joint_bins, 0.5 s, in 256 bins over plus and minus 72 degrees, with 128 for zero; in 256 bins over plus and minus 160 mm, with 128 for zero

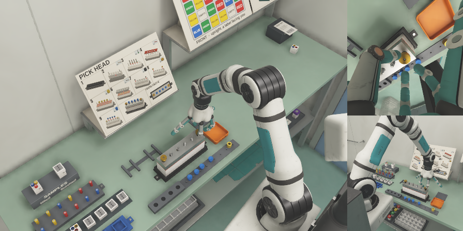R joints 23 31 108 0 41 168, 531 -199 151, 0 0 -100, -98 20 0, 36, tips 0 -26 146, 111 -36 131, 15 21 146, -15 21 147, -113 -37 129. Torso joints 791. Camera -5 597 1409, 41 -48 -78, -76 -65 0

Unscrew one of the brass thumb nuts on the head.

128 131 128 128 125 128 58 128 128 128 128 128 128 128 128 128 128 128 128 128 128 128 128
